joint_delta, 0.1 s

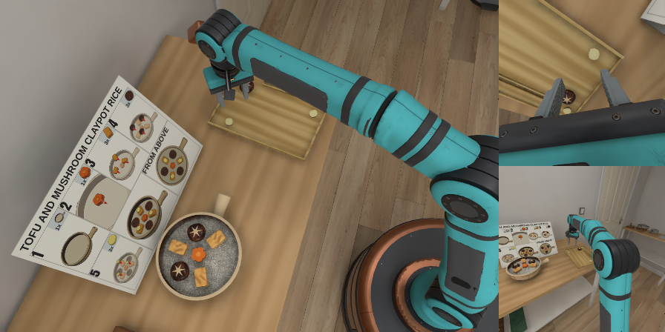R joints 24 17 78 0 84 32, 767 -313 100, 0 0 -100, 83 55 0, 55. Camera 528 192 898, 17 -37 -91, -97 -25 -8

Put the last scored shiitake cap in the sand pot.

R543530463498507357500
